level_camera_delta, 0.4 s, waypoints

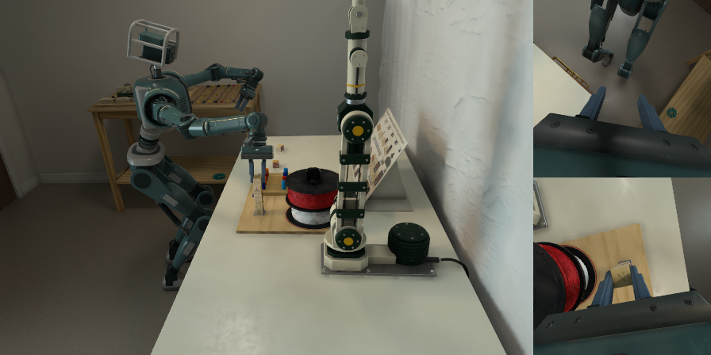R -72 636 1304, -5 94 -35, -99 -1 11, 29. L -193 633 2215, -52 82 -23, -40 0 91, 56. Base. Camera 786, -3 44 90, 100 6 0

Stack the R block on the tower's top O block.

R500501500500499500525 L500500500500500500500 B500500500
